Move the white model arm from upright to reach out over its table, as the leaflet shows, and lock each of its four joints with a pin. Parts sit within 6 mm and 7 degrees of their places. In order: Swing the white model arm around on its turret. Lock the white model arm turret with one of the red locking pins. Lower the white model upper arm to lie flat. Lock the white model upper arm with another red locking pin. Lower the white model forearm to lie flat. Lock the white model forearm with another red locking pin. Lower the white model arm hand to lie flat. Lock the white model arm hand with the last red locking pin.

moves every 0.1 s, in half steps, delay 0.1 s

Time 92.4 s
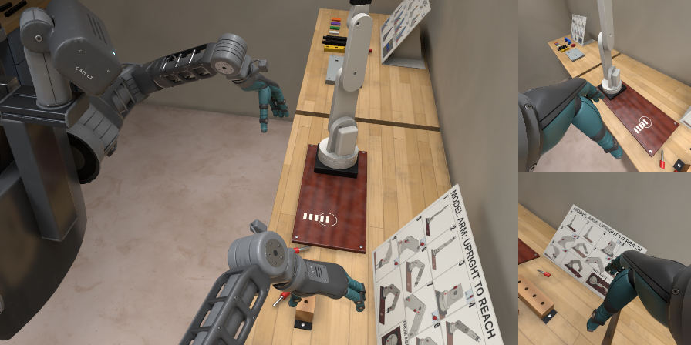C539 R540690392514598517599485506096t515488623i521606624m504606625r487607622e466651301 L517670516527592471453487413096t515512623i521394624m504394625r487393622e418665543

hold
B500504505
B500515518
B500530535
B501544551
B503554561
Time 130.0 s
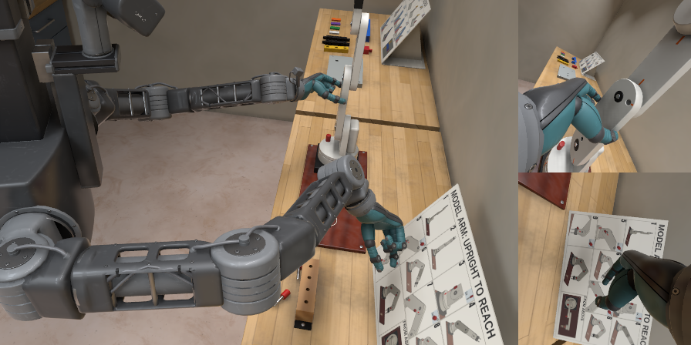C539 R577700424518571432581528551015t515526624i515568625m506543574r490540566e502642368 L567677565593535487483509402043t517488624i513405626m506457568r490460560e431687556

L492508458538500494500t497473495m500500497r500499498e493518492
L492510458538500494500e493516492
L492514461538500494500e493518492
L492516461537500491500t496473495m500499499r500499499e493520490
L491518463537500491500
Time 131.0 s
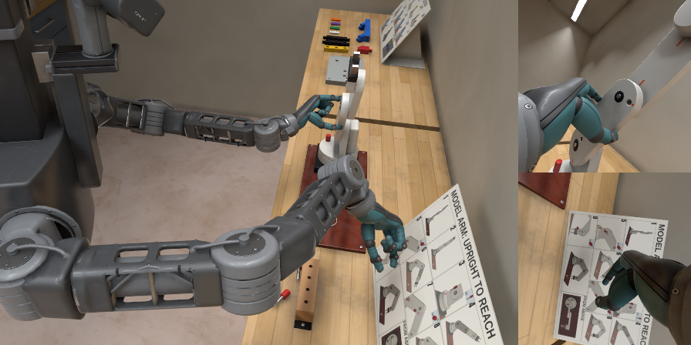C539 R577700424518571432581528551015t515526624i515568625m506543574r490540566e502642368 L564685548596526506487567427044t517489625i514405626m506456563r490458557e428696551

L492516484521500496500
hold
L497500498507498498500
hold
hold
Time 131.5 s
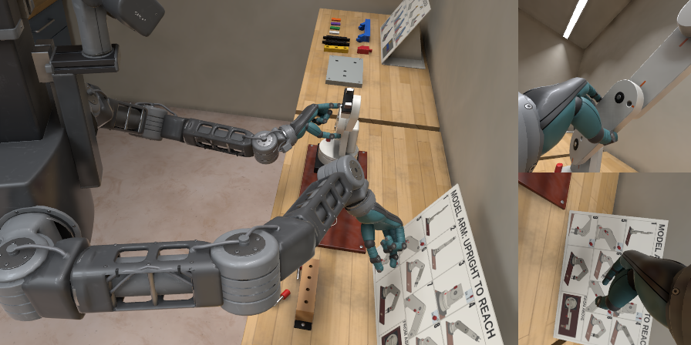C539 R577701424518571432581528551015t515526624i515568625m506543574r490540566e502642368 L564688545597522509489577437045t516490625i515406627m506455562r490457556e427698550

hold
L497500500504500498500
L496500499
L497500498506500499500
hold
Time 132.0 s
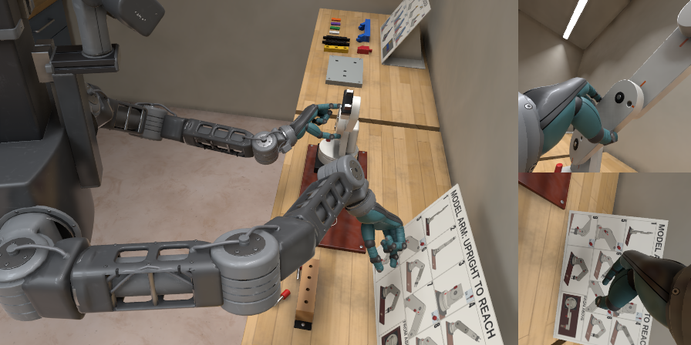C539 R577700424518571432581528551015t515526624i515568625m506543574r490540566e502642368 L564688545597522509488577438045t516490625i515406627m506455562r490457556e427698550

hold
L497500500504500498500
hold
hold
L498500499504498501500t497478497i503521502
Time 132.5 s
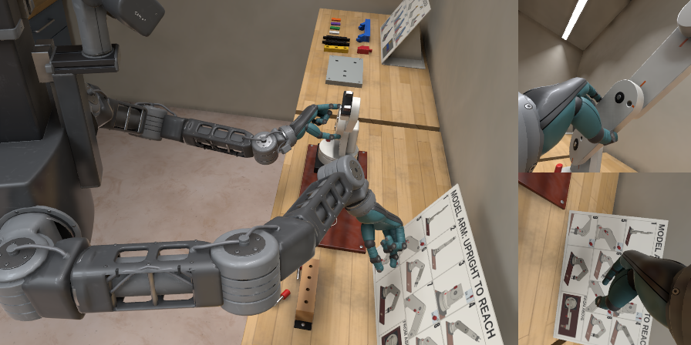C539 R577700424518571432581528551015t515526624i515568625m506543574r490540566e502642368 L564688545597522509488578438045t516490625i515406627m506455562r490457556e427698550

L501500498504496501500t499492499i501507501
Lt500501500i500499500
Lt500503500i500498500
Lt499505500i500496499
L496500499t499518499i501494498m500501505r500502504e498494506
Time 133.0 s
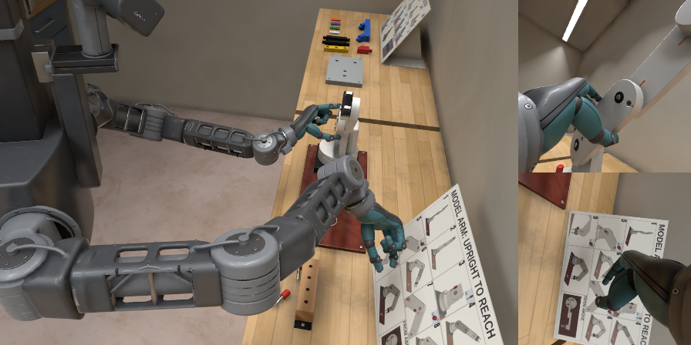C539 R577701424518571432581528551015t515526624i515568625m506543574r490540566e502642368 L564688545597522511489578439050t516493625i514402626m506455562r490457556e428698550

L475502503t499516499i501492497m500501506r500501505e478490519
L450502507502500501500t500497500i501495499m500502511r500503510
L435506493505504506500t500487500i500497499m500501508
L435510473512508511500r500501505
L452516448517514518500t500490500
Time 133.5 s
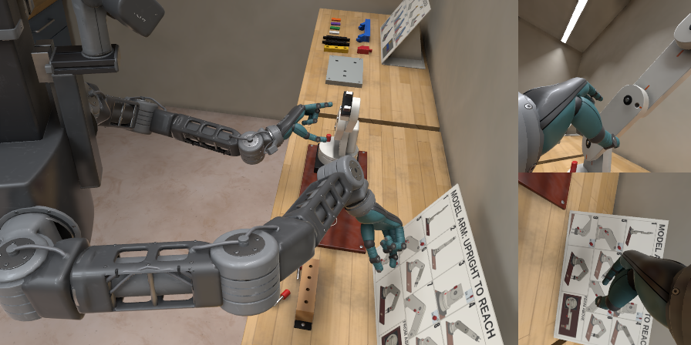C539 R577701424518571432581528551015t515526624i515568625m506543574r490540566e502642368 L553689544596525510485580442054t516496625i515398625m506457573r490460565e420695555

L471520430520518520500t500488500e479476521
L479520421521518521500t500488500
L479520421522518524500t500489500
L478522420523520525500t500491500
L479522419522520524500t500492500
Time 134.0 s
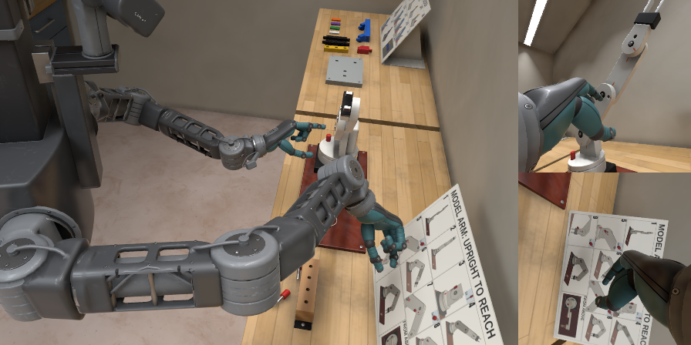C539 R577701424518571432581528551015t515526624i515568625m506543574r490540566e502642368 L544695524590543502461584462038t515480625i515398625m506457574r490460566e413690560

L479522419522520524500t500492500
L479520419522520524500t500493500e515486504
L481522420523520523500t500498499i500512502m500500499r500500499e520486503
L481522420523520523500t499500500i500507501m500500501r500500501e526490499
L479522419522520524500t499500500i500513500r500500501
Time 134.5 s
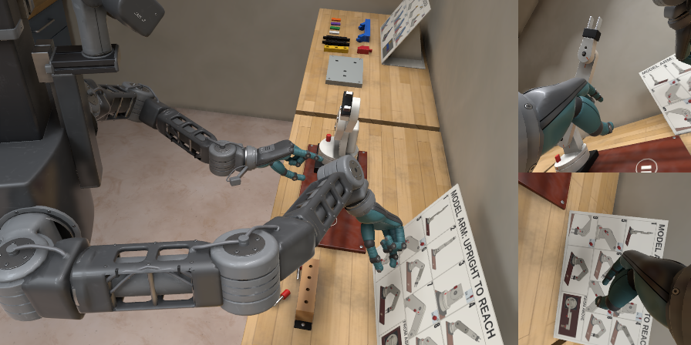C539 R577701424518571432581528551015t515526624i515568625m506543574r490540566e502642368 L539702502579561498439578488026t515471624i515404626m506457574r490460566e416688561

L479520419522520524500t500501500i500508499m500500501r500500501
L480522417522520524500t500499500i500509499
L482522418523518525500t501498500i500511500r500500499
L480522417523518525500t500498500i500513500e554500478
L479522419522520524500t500498500i500512500e558496474
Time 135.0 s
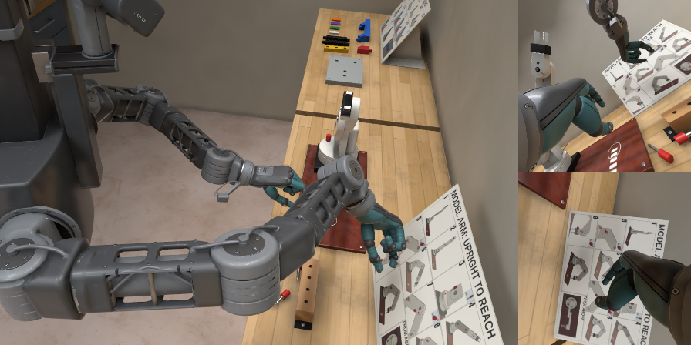C539 R577701424518571432581528551015t515526624i515568625m506543574r490540566e502642368 L533709480563578500423562515018t515471624i515419625m506457575r490460566e426688557

L479522419522520524500i500512500e561498469
L480522417522520524500i500512500e565500461
L480522417522520524500t501490497i501510498m500500498r500500499
L480522417522518524500t500499500i500504500m500500499r500500501
L480524417522518524500t501493498i501508498m500500499r500500499
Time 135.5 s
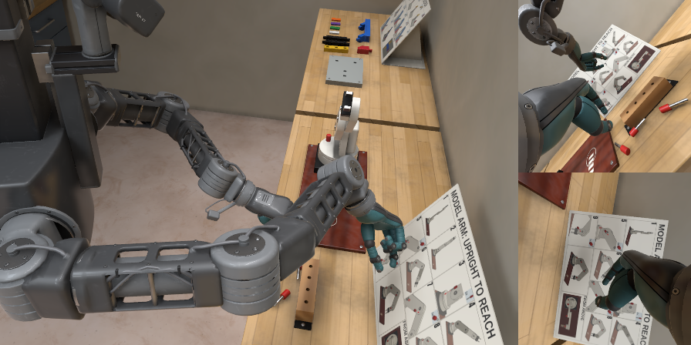C539 R577700424518571432581528551015t515526624i515568625m506543574r490540566e502642368 L527716458545589508417538540003t515465623i516437624m506457574r490460565e443688548

L480524417523520523500t501486495i502516495m500500497r500500497
L480524417523520523500t500499500i500503500m500500501r500500499e565492429
L480526417522518524500t499508502i499493502r500500501e563490425
L483534424520516523500t499511503
L486544436517514518500i499495501
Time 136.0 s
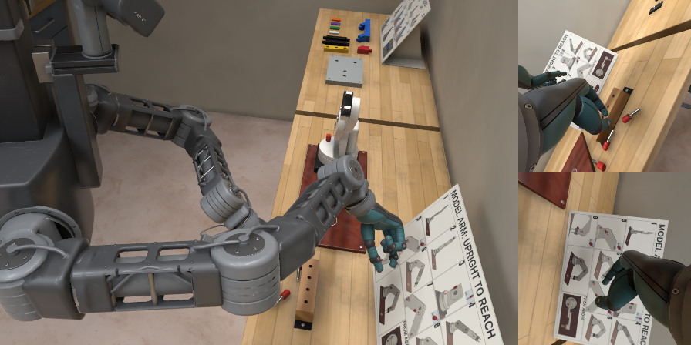C539 R577701424518571432581528551015t515526624i515568625m506543574r490540566e502642368 L521723436527594522420509560001t515465623i516440625m506457574r490460565e460687530

L491552463510508510500
L497550488
L497534500
L499514502
hold
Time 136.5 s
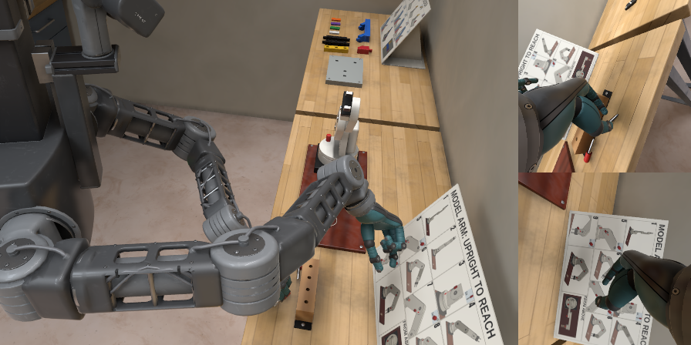C539 R577701424518571432581528551015t515526624i515568625m506543574r490540566e502642368 L519734430522594526423500564007t515469624i515438625m506457574r490460566e464691520

hold
hold
L507512498500502500500
L512526494
L509532494500502500500
L504528498
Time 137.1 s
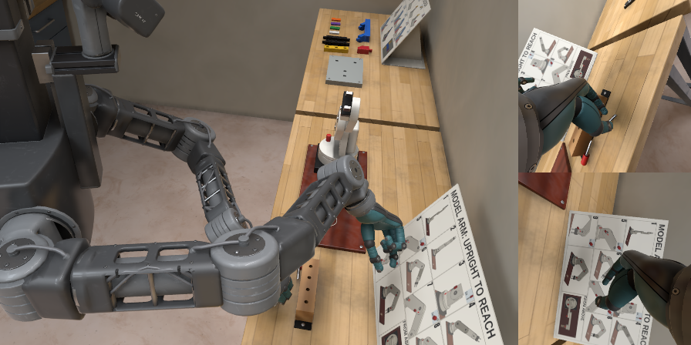C539 R577701424518571432581528551015t515526624i515568625m506543574r490540566e502642368 L520737429522594526423500564007t515469624i515438625m506457574r490460566e463692519

L500518500
L500510500
hold
hold
L498502503t500495500i500503500
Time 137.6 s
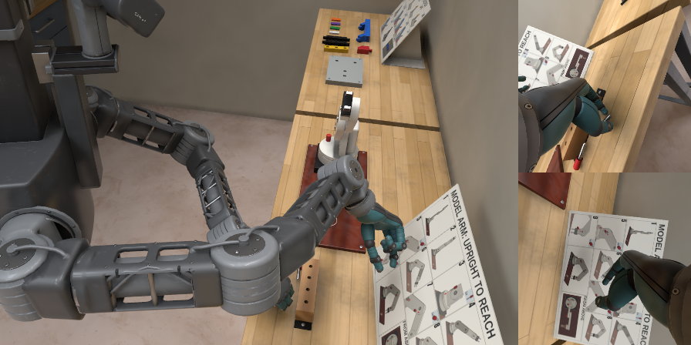C539 R577701424518571432581528551015t515526624i515568625m506543574r490540566e502642368 L521741429523594526424500565007t515469624i515438625m506457574r490460566e462693518

hold
L499502504t500495500i500504500
Lt500495500i500505500
Lt500496500
L499504502t500496500i501506500
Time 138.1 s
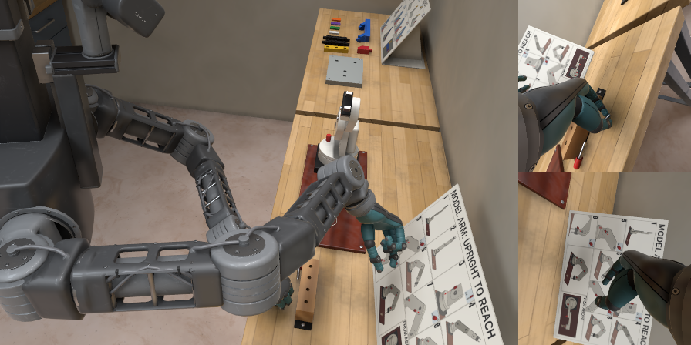C539 R577701424518571432581528551015t515526624i515568625m506543574r490540566e502642368 L521741429523594526424501565000t515463624i516441626m506457574r490460566e462693519

Lt500499500
Lt500496498i501506498m500500499
Lt501491497i502509496m500500497r500500498
Lt501488495i502512495r500500497
L496502502i502511496m500500497
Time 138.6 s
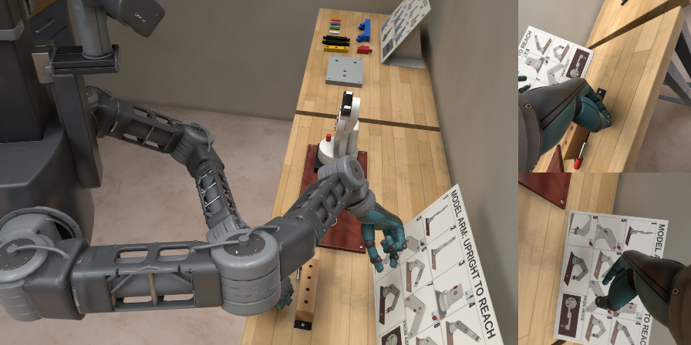C539 R577701424518571432581528551015t515526624i515568625m506543574r490540566e502642368 L521741429523594526424501565000t515462624i516444625m506456573r490460565e462693519

L490496503t501489496m500500497r500500497
L484490505m500500497r500500497e500492510
L472490507t501493498i501508497m500500497
L465496506t501496499i501505498m500500497r500499497
L466506505m500500497
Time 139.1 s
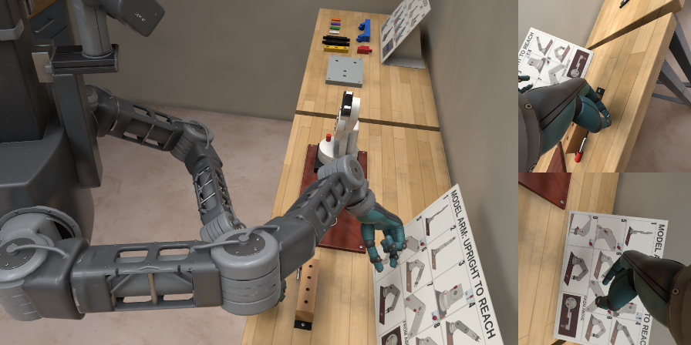C539 R577700424518571432581528551015t515526624i515568625m506543574r490540566e502642368 L516739430523594526424501565000t515462624i516444625m507456568r490460560e462692521

L475512503t501495499i501504499
L489508502r500499500
hold
Lm500500501
Lt501494498i500505498
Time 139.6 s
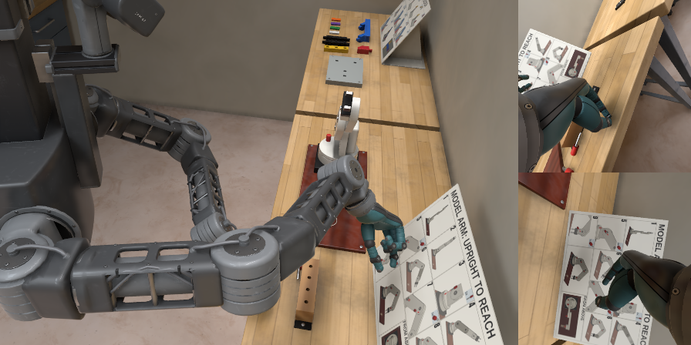C539 R577701424518571432581528551015t515526624i515568625m506543574r490540566e502642368 L512741431523594526424501565000t515462624i516443626m507456566r490458559e460694523

Lt501495499
L500502500503500500500t500498500i500502500m500500499
L500502500504500498500t500501500i500499500m500500499
Lt500503500i500497500
Lt500505500i500494500
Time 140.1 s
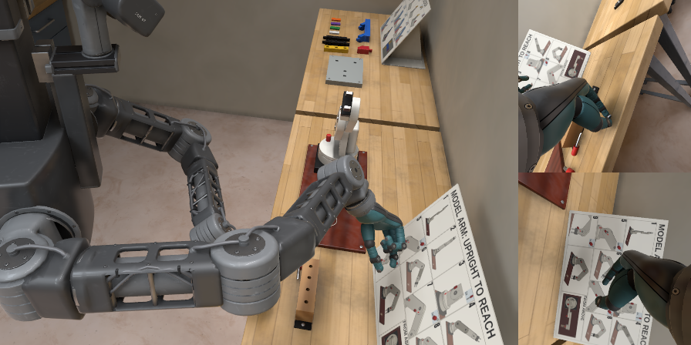C539 R577701424518571432581528551015t515526624i515568625m506543574r490540566e502642368 L512741431523593527424500565000t515463625i516443625m507456566r490458559e460694522

Lt500510499i499489500m500501503r500501503
L500498500t500511499i499487500m500502504r500501505
L500480500t501509499i499488500m500502504r500501505
L502458501499500502500t500505500i499492500m500500502r500501504
L506452505491502508500i500499501m499498504
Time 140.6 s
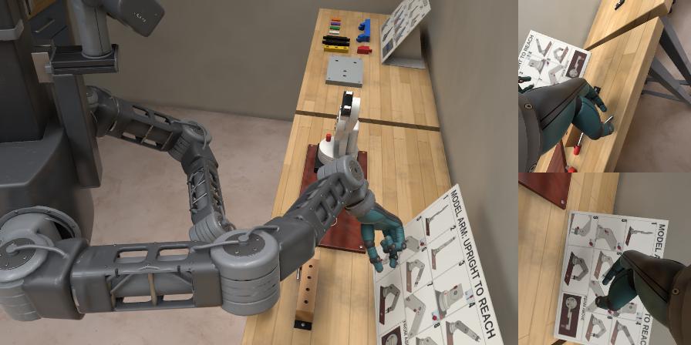C539 R577701424518571432581528551015t515526624i515568625m506543574r490540566e502642368 L512738431523593527424500565016t515475624i515429625m507458570r490459564e460694522

L510458510482504517500t500500501i500502501
L512470514477504523500i500503500m500500502r500500501
L513480515475504523500m500500502e490484533
L516486515475504523500
L516486515473504525500
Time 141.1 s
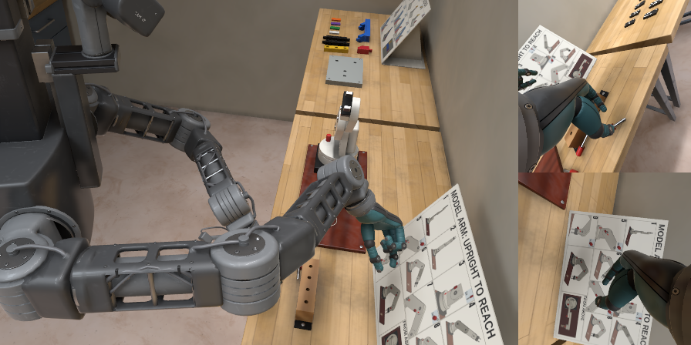C539 R577700424518571432581528551015t515526624i515568625m506543574r490540566e502642368 L514730433508599509426499567017t515476625i515430625m506457574r490460566e459690529

L516486515473504525500
L513486515473504525500
L515486514473504525500
L515490514475504523500
L512504511478502519500
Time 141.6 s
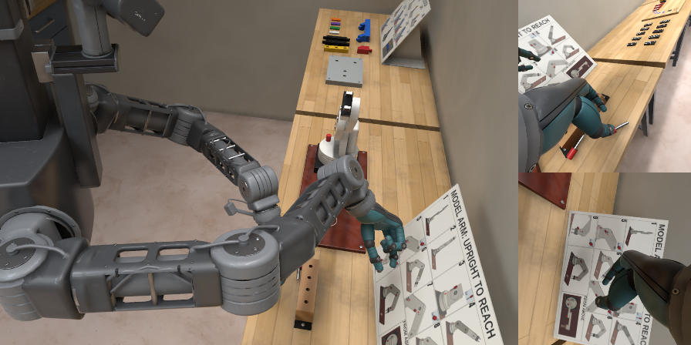C539 R577701424518571432581528551015t515526624i515568625m506543574r490540566e502642368 L517726436485598485429499571017t515476625i515430625m506457574r490460566e456688534

L508522509483502515500
L504538505491502508500
L502544501
L500530500
L498514499
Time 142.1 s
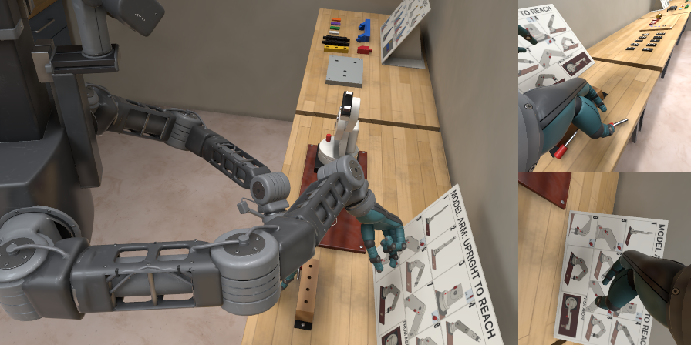C539 R577701424518571432581528551015t515526624i515568625m506543574r490540566e502642368 L518733437476594476430500572017t515476625i515430625m506457574r490460566e454692534

L500504500
hold
hold
L499514504500496500500
L498530509500492500500
L497536508
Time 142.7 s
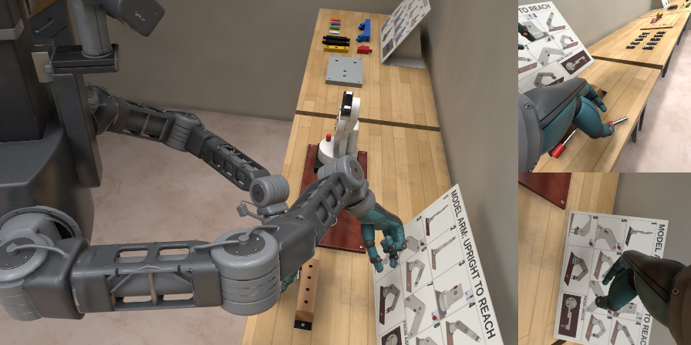C539 R577701424518571432581528551015t515526624i515568625m506543574r490540566e502642368 L518735438476594476430500571017t515476625i515430625m506457574r490460566e453693534

L498530503
L502518501500498500500
L500510500
L500506500500500500500
hold
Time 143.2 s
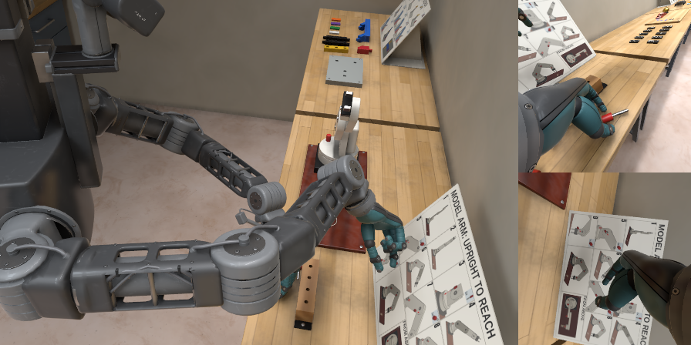C539 R577700424518571432581528551015t515526624i515568625m506543574r490540566e502642368 L518741439477594475427500569018t516476625i515430625m506457574r490460566e451695534

hold
L498504499t498494499i500504500
Lt499494500
L498502499i500505500
Lt499496500i500505500
Lt499495500i500505500
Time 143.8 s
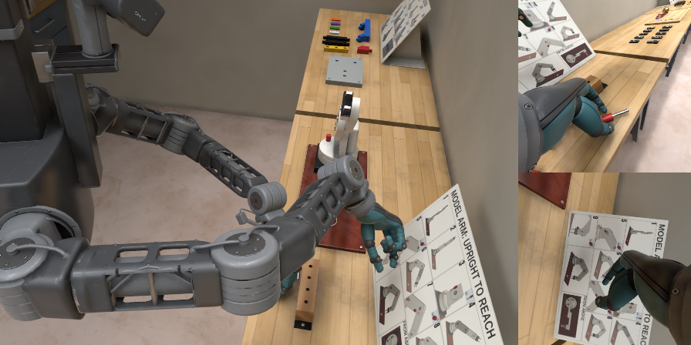C539 R577701424518571432581528551015t515526624i515568625m506543574r490540566e502642368 L518741439477594475427500569012t516472625i515433625m506457574r490460566e451695534

Lt499494499i500505500
Lt499494499i500505500
Lt499494499i500505500
Lt499500500i500502500
Lt500496499i501505498m500500499
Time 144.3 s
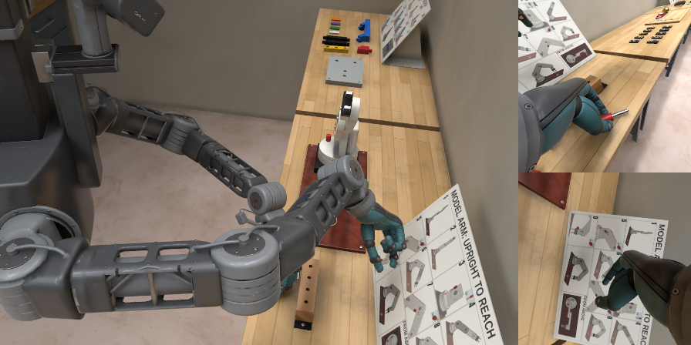C539 R577701424518571432581528551015t515526624i515568625m506543574r490540566e502642368 L518741439477594475427500569005t515468624i515440626m506457574r490460566e451695534

Lt501492498i502509497m500500497r500500497
Lt501488496i502511496
Lm500500497r500500497
Lt501488496m500500497r500500497
L498498499m500500497
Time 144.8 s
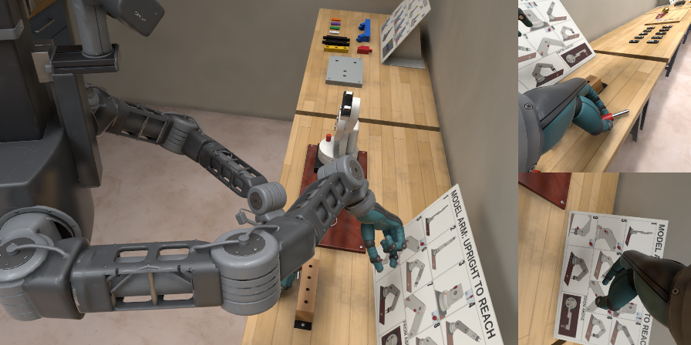C539 R577701424518571432581528551015t515526624i515568625m506543574r490540566e502642368 L518741439477594475427500569003t516467624i516441625m506457572r490460563e451695534

L498478499t501489497i502511497m500500497r500500497
L500454500t500491497i501509497m500500497r500499497
L502438504500498500500t500494499i500506499m500500497e511474516
L503432512501496498500t500495499i500505498m500500497
L505434534502486494500t501495499r500499500
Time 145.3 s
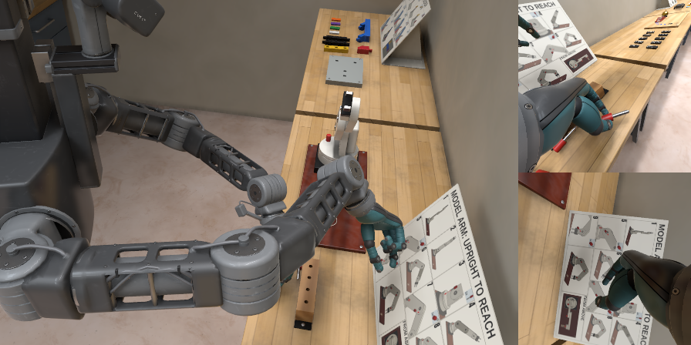C539 R577701424518571432581528551015t515526624i515568625m506543574r490540566e502642368 L518733439477594475427500568003t515467624i516441626m506456567r490459559e452692535

L509436554503474490500i501505498m500499500
L512444570504468488500m500500501
L513450573504468488500t501493498i501506498
L513454573504466488500t501492498i501507498m500500499
L513458573504466488500t501495499i501505499m500500499
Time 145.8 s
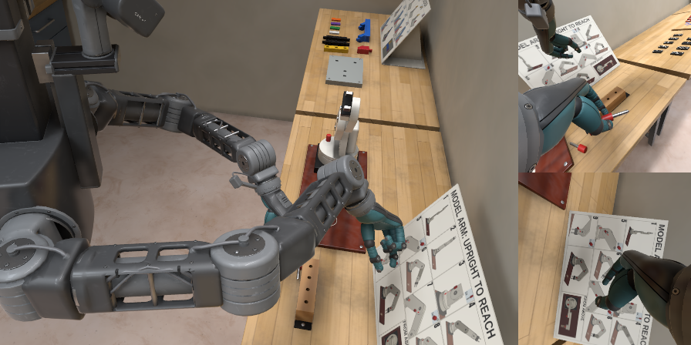C539 R577701424518571432581528551015t515526624i515568625m506543574r490540566e502642368 L521717453491596474414506551004t516467624i516441625m506456566r490458559e446686547

L513462573505466486500
L513462573505466486500m500500501
L513466573505466486500
L514468574505466486500r500500501
L514472571505466486500
